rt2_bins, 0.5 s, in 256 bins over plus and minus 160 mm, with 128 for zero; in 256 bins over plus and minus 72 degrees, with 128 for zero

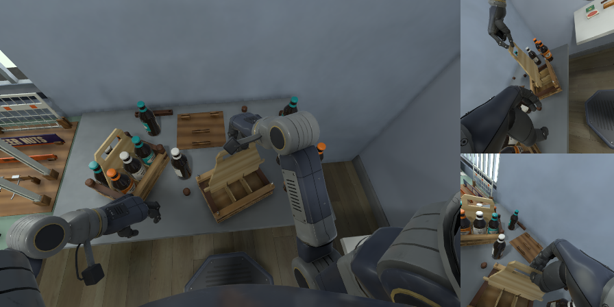R 420 -53 331, 1 18 -98, 95 30 6, 1, tips 14 36 124, 23 51 126, 5 53 124, -10 43 56, -22 42 51. L 250 203 250, -1 0 -100, -58 81 0, 41, tips 15 -19 124, 24 -75 125, 6 -74 125, -10 -40 66, -21 -39 59. Base. Head -6 60. Camera 98 -5 852, 49 -5 -87, -10 -99 0

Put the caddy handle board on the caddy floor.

0 127 128 123 128 128 128 255 128 128 128 128 128 128 128 128 128 128 128 128 128 128 128 128 128 128 128 128 128 146 128 128 128 128 128 128 128 128 128 128 128 128 128 128 128 128 128 128 128 128
